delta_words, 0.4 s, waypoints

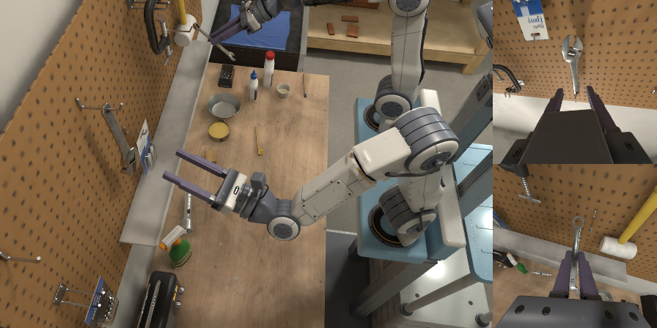R -73 721 899, -83 56 -8, -9 0 100, 12. L -124 632 408, -89 -29 34, -35 0 -94, 46. Camera 1341, 2 84 55, 100 -2 0

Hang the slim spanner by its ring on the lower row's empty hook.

R left 9 down 8 away 29 tipnear 1 cw 1 close 12 L right 0 tipaway 0
